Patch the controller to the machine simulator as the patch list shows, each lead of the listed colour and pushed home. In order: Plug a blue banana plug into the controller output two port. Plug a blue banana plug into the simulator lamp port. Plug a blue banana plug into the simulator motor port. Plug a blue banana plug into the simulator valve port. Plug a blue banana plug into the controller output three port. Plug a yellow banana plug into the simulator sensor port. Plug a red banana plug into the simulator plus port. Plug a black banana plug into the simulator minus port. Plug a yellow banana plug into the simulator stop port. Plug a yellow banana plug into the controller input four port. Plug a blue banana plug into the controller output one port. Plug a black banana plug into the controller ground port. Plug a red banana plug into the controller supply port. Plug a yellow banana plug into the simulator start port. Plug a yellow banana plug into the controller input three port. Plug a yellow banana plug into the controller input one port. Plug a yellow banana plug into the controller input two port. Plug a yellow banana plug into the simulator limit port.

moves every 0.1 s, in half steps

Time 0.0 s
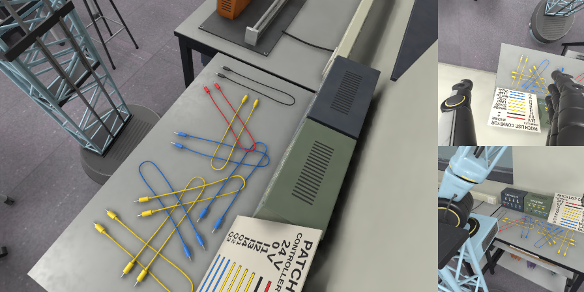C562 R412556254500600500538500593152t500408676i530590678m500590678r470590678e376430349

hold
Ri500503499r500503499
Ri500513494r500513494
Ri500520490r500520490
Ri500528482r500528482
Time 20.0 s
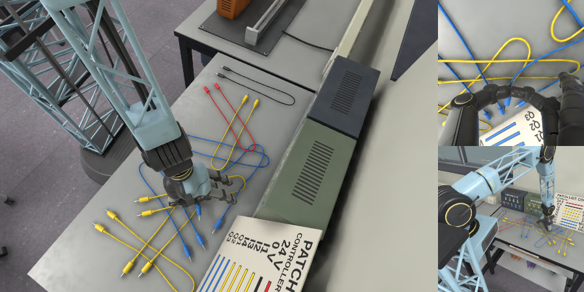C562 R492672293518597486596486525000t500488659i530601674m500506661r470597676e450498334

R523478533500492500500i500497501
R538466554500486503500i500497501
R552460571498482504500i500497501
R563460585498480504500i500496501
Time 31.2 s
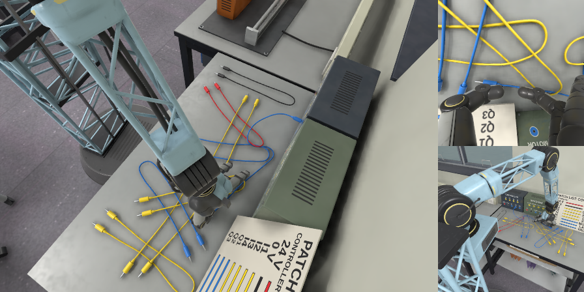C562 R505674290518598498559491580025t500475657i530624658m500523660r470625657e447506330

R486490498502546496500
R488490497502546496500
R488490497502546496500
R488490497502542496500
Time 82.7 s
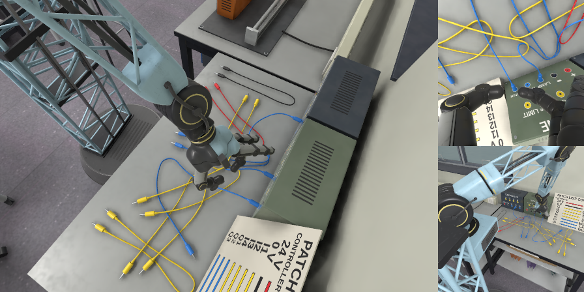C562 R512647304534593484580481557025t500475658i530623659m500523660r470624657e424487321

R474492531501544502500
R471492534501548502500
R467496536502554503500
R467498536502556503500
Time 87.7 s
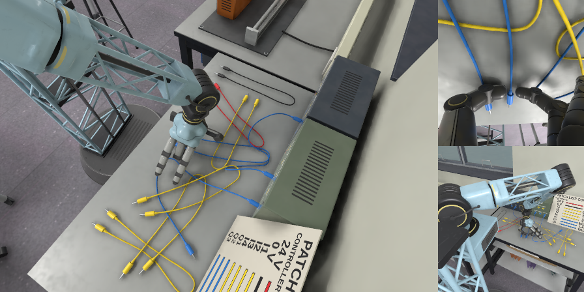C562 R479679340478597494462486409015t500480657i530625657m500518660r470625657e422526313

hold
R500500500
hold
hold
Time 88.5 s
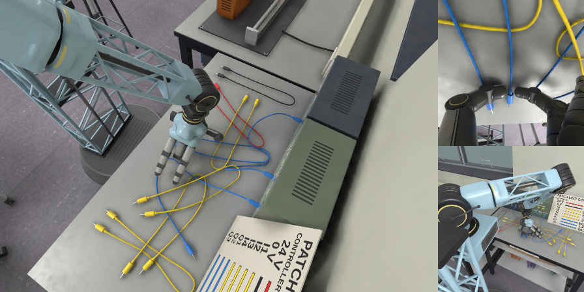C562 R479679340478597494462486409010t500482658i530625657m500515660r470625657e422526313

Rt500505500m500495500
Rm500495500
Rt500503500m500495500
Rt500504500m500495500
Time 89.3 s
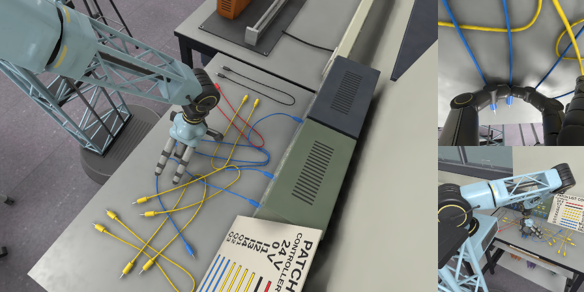C562 R479679340478597494462486409000t500488660i530625657m500508662r470625657e422526313

Rt500508494i500495504m500487491r500495504
R500498500t500514491i500493506m500479485r500493506
R500490500t500515490i500493506m500477484r500493506
R500480500t500511493i500492506m500483489r500492506
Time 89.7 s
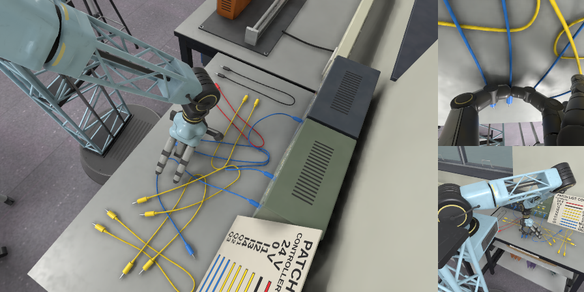C562 R479677339478597494462486409000t500488659i530618662m500507661r470618662e422525313

R500470500t500508495i500492506m500487493r500492506
R500472500i500492506r500492506
R500486500i500492505r500492505
Ri500492505r500492505
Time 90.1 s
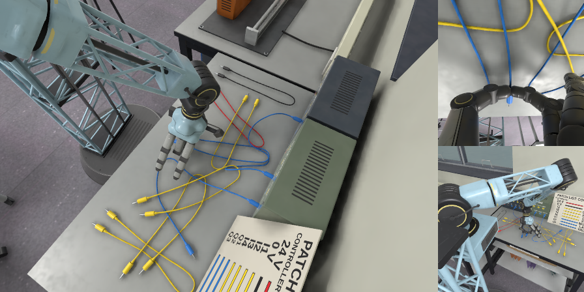C562 R479673339478597494462486409000t500488659i530608669m500507661r470609669e421520313

Ri500492505r500492505
Ri500492505r500492505
R502494499500496500500i500492504r500493504
R505482496502486499500i500495502e493490498
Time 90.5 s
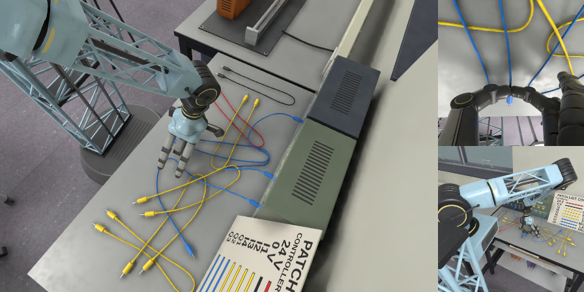C562 R479672339478597493464486408000t500488659i530599675m500507661r470600674e422520313

R511470494503472500500i500497501e497482500
R515460490501460502500i500497501m500486491r500498500e502468503
R520454487501452502500t500510494m500484490e504462505
R522454485501448502500t500512492m500482488r500498501
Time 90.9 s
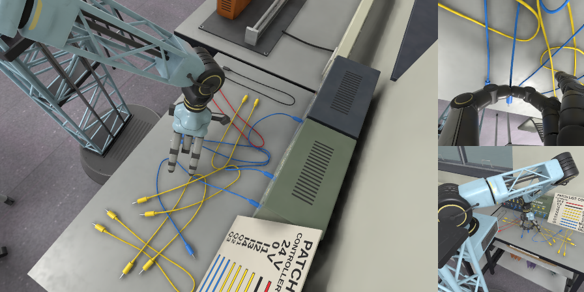C562 R483663337481597488495487401000t500488659i530596676m500507661r470597675e421514313

R522454483502446503500t500513491m500480486r500498501
R522458483502444503500t500514491m500478485e499460506
R522462483502444503500t500515490m500476483e494470502
R520466484502444503500
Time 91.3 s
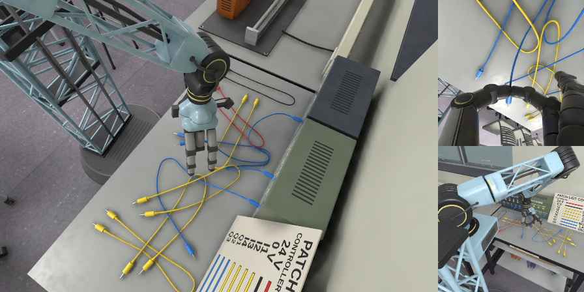C562 R487654333485597483537490408000t500488659i530595676m500507661r470595676e422506315

R522470483501444502500r500499500
R523476484501444502500e498478504
R523482484500444503500e497482502
R522486483500444503500e500486503
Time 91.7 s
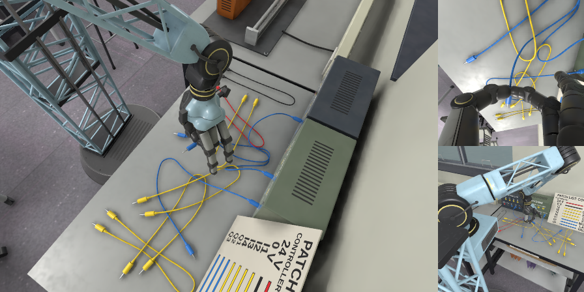C562 R493649329492597478573491432000t500488659i530595676m500507661r470594676e422500316

R522490483500444503500e500488503
R523494484500444503500e498492501
R523496481500444503500
R525498480500444503500
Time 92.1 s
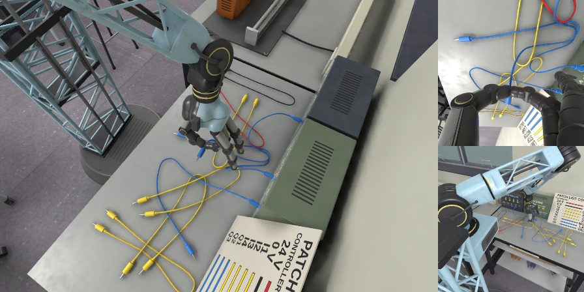C562 R498648325499597476595494470000t500488659i530595676m500507661r470594676e422498316

R525500480498444501500e497496500
R525502480498444501500e496500498
R527506479497444502500e499504498
R528510478497444502500e502508499
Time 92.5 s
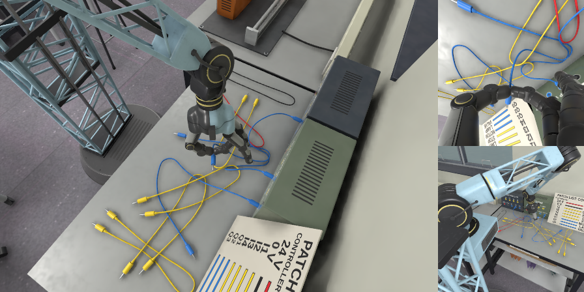C562 R503649321506597476600495507000t500488659i530595676m500507661r470594676e422498316

R529516479498444501500e500512497
R529524479497444500500e503518498
R533532477497444500500e505528496
R537538476497444500500e510536497
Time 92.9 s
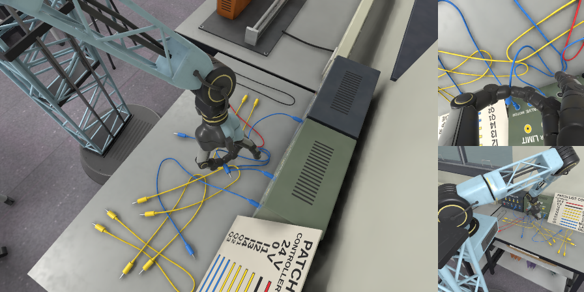C562 R511655315516597480585497553000t500488659i530595676m500507661r470594676e423503316

R542540472497444500500e514540499
R544542472497446500500e521538504
R545542470496450498500e536530513
R546538471496456498500
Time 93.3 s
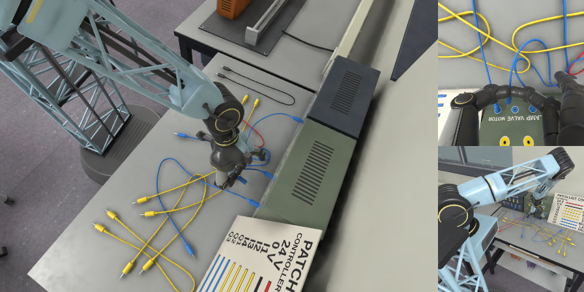C562 R520664310522596485561499579000t500488659i530595676m500507661r470594676e428510317

R541530475497462500500
R531522481499472498500
R520514487498482497500
R508506494499492498500
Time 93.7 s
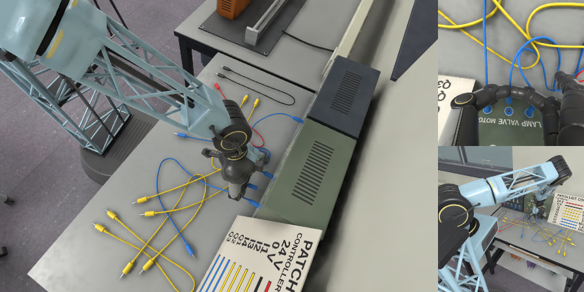C562 R528669305525596489541500591000t500488659i530595676m500506661r470594676e430519317

Rt500514491i500498501m500480486r500499501
R500500500t500510493i500497502m500485490r500498501
R500500500499500498500t500508495i500497501m500488493
Ri500499500r500499500
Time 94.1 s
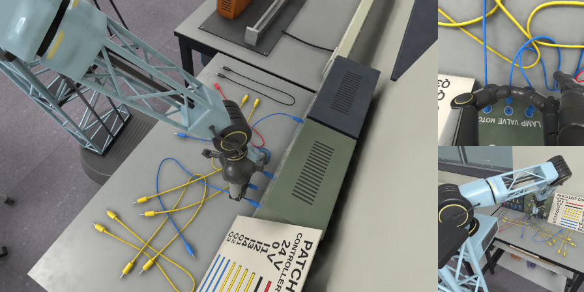C562 R528669305526596489541500591000t500488659i530592677m500507661r470593677e430519317

Rr500501500
Ri500502499
hold
hold
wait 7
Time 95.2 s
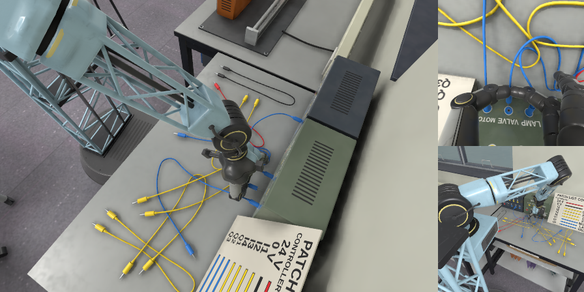C562 R528669305526596489541500591000t500488659i530594676m500507661r470594677e430519317

hold
hold
hold
R506494501
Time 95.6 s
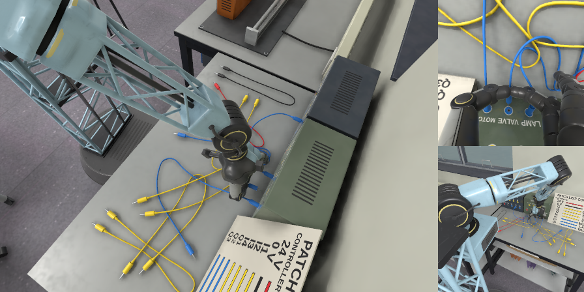C562 R528669305526596489541500591000t500488659i530594676m500507661r470594677e430519317

R510490500
R507492499501498502500
R503496500
R500498500500500500500
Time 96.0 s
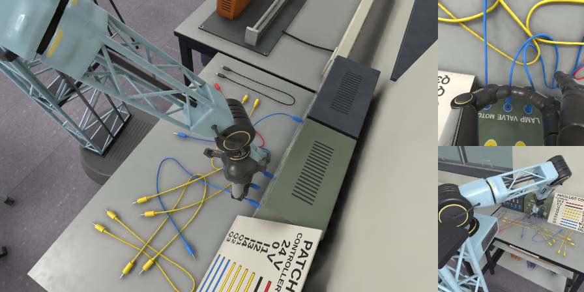C562 R529668305525596489540500592000t500488659i530594676m500507661r470594677e430519317

hold
hold
hold
hold
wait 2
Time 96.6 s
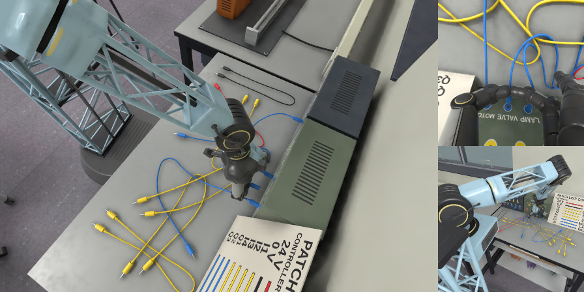C562 R529668305525596489540500592000t500488659i530594676m500507661r470594677e430519317

hold
R503498500
R504498499
R506498498
R508502497
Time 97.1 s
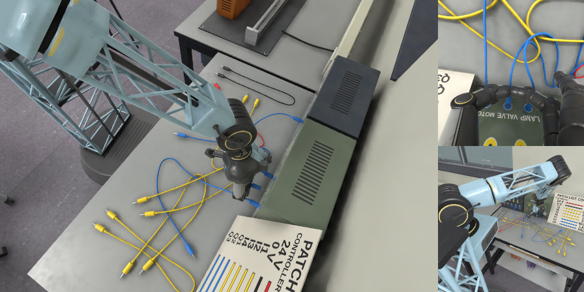C562 R530667305525596489540500592000t500488659i530594676m500507661r470594677e430519317

R509502495
R509500498498500494500
R506496501495500491500e496492498
R507492499494500489500t500509494i500501500m500486491
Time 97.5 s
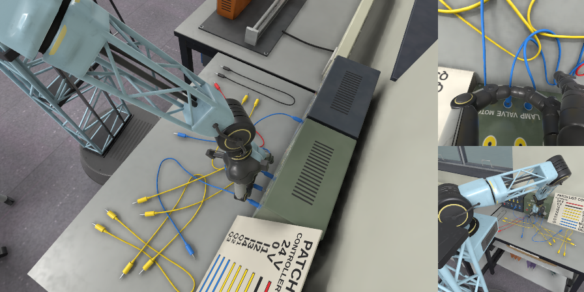C562 R531667304529595487540500591000t500488659i530594676m500507661r470594677e430519317

R509494498497500490500t500510493m500484490r500501499
R510496497498500494500t500512492m500482488
R510498497t500514491m500479486
R511498494t500515490m500477484
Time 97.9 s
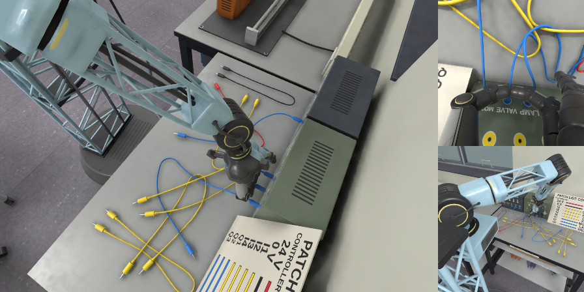C562 R533667304532594486541500591000t500488659i530595676m500507661r470595676e431518317

R514498492t500516489m500476483
R515498490
R517500492
R515500493
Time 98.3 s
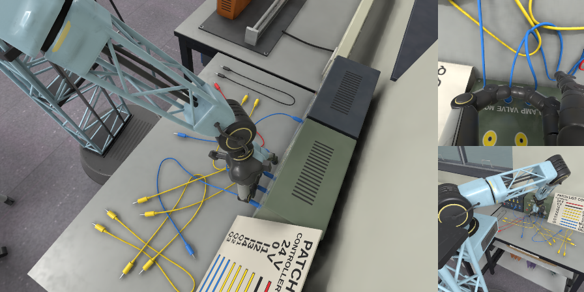C562 R534667303532594486541500591000t500488659i530595676m500507661r470595676e431519318

hold
hold
R508498497t500513491i500502499m500479485r500502499
R502498499t500504495i500513493m500492492r500513494
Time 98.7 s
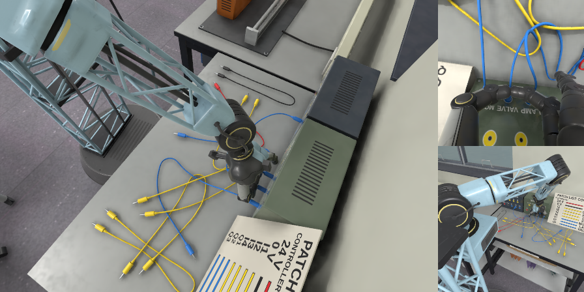C562 R534666303532593486541500591000t500488659i530596676m500507661r470596676e432518318

R502492499t500492499i500524485m500509497r500522487
R503484498t500487499i500522486m500516499r500521486
R503476498t500485500i500516489m500517501r500518486
R499472498i500510492m500511502
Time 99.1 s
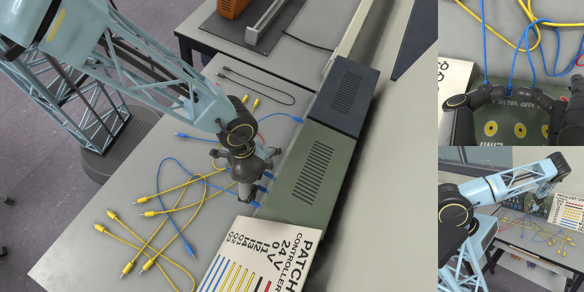C562 R535663303533593486540500591021t500477658i530620661m500521660r470620660e431516318

R487466506t500495500i500506495r500506496
R477460513500502500500t500499500r500502498
R472460517502510499500t500501500r500501499
R474466518503522500500e488460502
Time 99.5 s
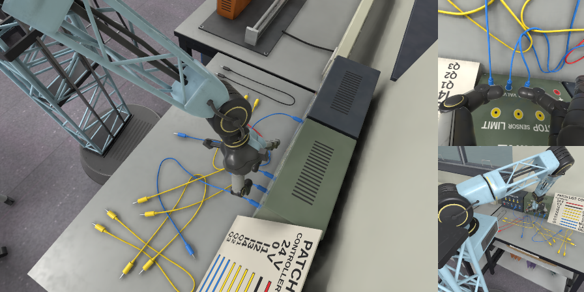C562 R530654306533593484546499589025t500474657i530624657m500523660r470621660e429506318

R469466525505536503500r500504496e480466498
R461464531505544503500r500505496e484466500
R455468536504550502500e491462505
R454478542506556501500r500504496e498470507
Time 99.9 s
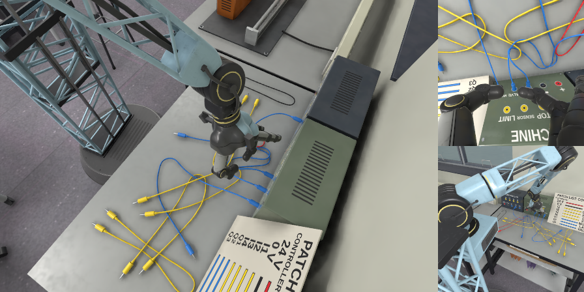C562 R521647313525594478573496568025t500475658i530624657m500523660r470624658e426498318

R457488539507558502500r500501499e502480506
R459494538507558502500e504488505
R459496538506558501500e507494505
R460496540503556500500e505498503
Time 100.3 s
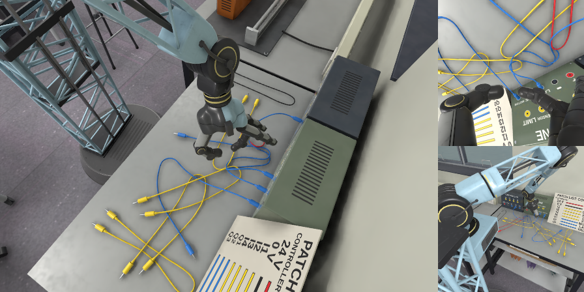C562 R511646321514595473595494529025t500475658i530624657m500523660r470625657e426495319

R461500538503556500500e503502500
R461504538504556499500
R463506540504558499500
R463506540504558499500e504510499
